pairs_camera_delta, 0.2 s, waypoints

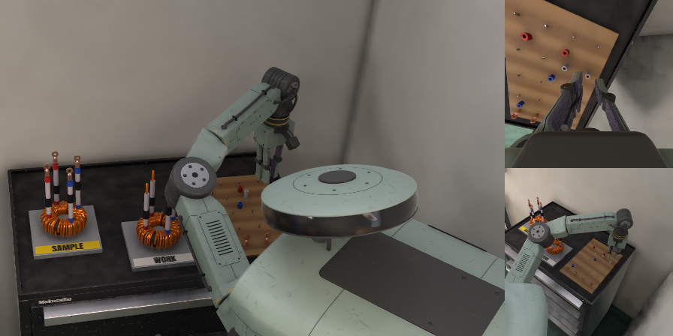R 40 10 2079, -10 82 56, 81 -26 53, 22. Base. Camera 1244, 10 -82 -56

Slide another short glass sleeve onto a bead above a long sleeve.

position x=+0 y=+7 z=+4 rotation rx=-0.3 ry=+0.3 rz=+0.4 | base forward=+0 left=+0 turn_left=+0.0
